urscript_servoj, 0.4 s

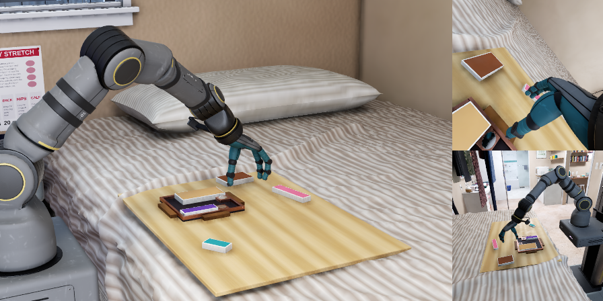R joints 18 39 45 94 -67 32 57, 584 148 59, 0 0 -100, 99 10 0, 71, tips 13 -4 105, 18 77 106, 4 81 105. Torso joints 505. Base. Camera -90 -1203 546, 40 87 -27, 91 -42 -2
servoj([0.3096, 0.6865, 0.7901, 1.6399, -1.1728, 0.5636, 0.9985])
rq_move(32)
set_thumb([0.013, -0.004, 0.105])
set_index([0.018, 0.077, 0.106])
set_middle([0.004, 0.081, 0.105])
set_torso([0.505])
set_base([0.000, 0.000, 0.0000])

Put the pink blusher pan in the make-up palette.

servoj([0.3459, 1.0370, 0.8957, 1.1587, -1.0626, 0.6729, 0.4653])
rq_move(121)
set_thumb([0.013, 0.011, 0.105])
set_index([0.018, 0.066, 0.106])
set_middle([0.004, 0.066, 0.105])
set_base([0.000, 0.000, -0.0003])
